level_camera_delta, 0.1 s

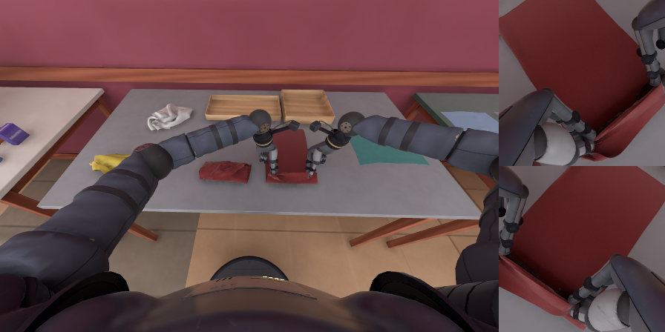R 236 539 360, -20 79 -58, -14 57 81, 0, tips 14 38 125, 24 49 125, 6 51 125, -10 43 56, -22 42 51. L 95 538 363, 15 79 -60, -21 -57 -80, 0, tips 15 -38 125, 24 -48 125, 6 -49 126, -10 -42 58, -21 -41 53. Base. Head 0 54. Camera 583, 0 81 58, 100 0 0

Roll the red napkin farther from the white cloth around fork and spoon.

R501500501500500500500t502515495i498494498m500496498r499500500l500500500 L499501501500500500500t500490497i499503499m500504498r500500501l500500501 B500500500
